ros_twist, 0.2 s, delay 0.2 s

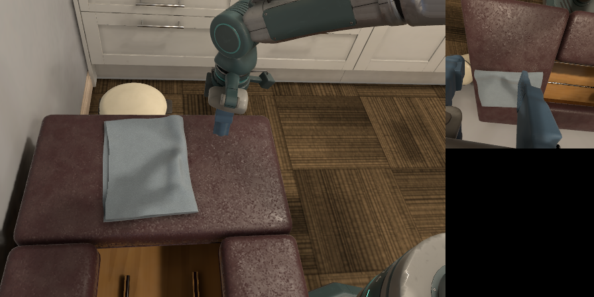R 610 36 181, 2 0 -100, -58 82 -1, 88. Camera 327 482 786, 32 -53 -79, -77 -63 11

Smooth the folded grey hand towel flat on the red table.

twist: {linear: {x: 0.000, y: 0.000, z: 0.000}, angular: {x: 0.00, y: 0.00, z: 0.00}}
gripper: {position: 0.088}
